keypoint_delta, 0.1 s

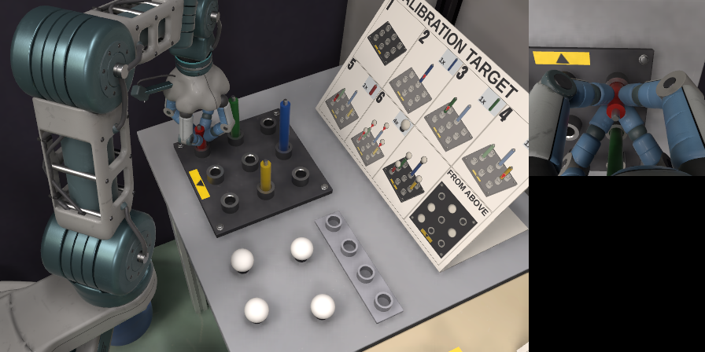R -121 757 677, -3 100 -3, 34 4 94, 11, tips 0 -17 153, 16 0 153, 0 13 152, -14 0 153. Base. Camera 823, 0 80 61, 100 1 0

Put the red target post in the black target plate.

R500504500504501511496500490t500519488i467500475m501471478r530500476 B500500500
